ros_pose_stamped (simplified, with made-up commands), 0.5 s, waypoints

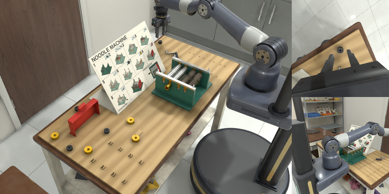R 708 -227 826, 0 0 -100, -36 -93 0, 44. Base. Camera 16 1198 1791, 35 -63 -69, -87 -49 1
pose: {position: {x: 0.7078, y: -0.2266, z: 0.8261}, orientation: {x: 0.983, y: -0.183, z: -0.001, w: 0.000}}
gripper: {position: 0.0435}
base: {forward: 0.0000, left: 0.0000, turn_left: 0.000}

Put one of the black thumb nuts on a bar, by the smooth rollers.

pose: {position: {x: 0.7058, y: -0.2258, z: 0.7777}, orientation: {x: 0.983, y: -0.183, z: 0.001, w: 0.001}}
